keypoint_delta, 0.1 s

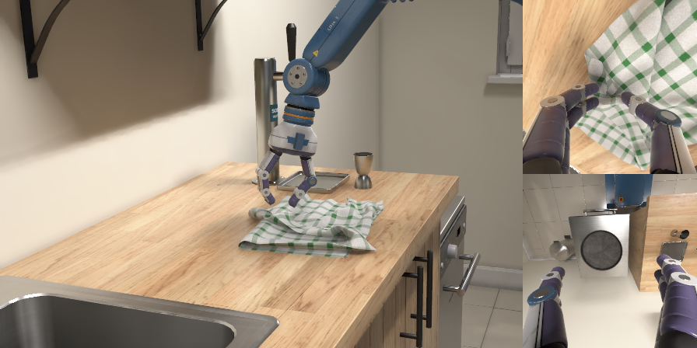R 375 6 1960, 0 100 0, -41 0 -91, 126, tips 0 -75 146, 12 74 147, -12 74 147. L 26 376 1365, -23 97 -8, 94 25 23, 30, tips 0 24 145, 12 -23 146, -12 -23 146. Camera 1340, -1 23 97, 100 4 0

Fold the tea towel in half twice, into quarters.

R500500500 L493496487517500499505504522t500501500i500499500m500499500
